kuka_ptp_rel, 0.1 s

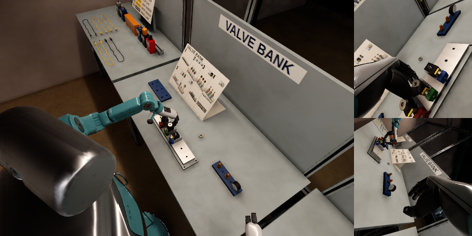R joints 7 28 8 111 71 -63 -60, 481 -260 172, 50 19 -85, 45 78 44, 30, tips 15 24 125, 24 69 125, 6 69 125. L joints 11 40 -4 109 44 -73 -1, 459 332 107, -1 1 -100, -95 30 1, 18, tips 16 -29 124, 23 -62 125, 6 -61 125. Torso joints 409. Base. Camera 182 -229 977, 30 53 -79, 87 -49 0

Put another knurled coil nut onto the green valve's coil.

R: GRIP(30.0)
L: PTP_REL {A1 3.53, A2 0.94, A3 -1.71, A4 -5.31, A5 8.87, A6 -2.24, A7 -14.25}
L: GRIP(2.7)
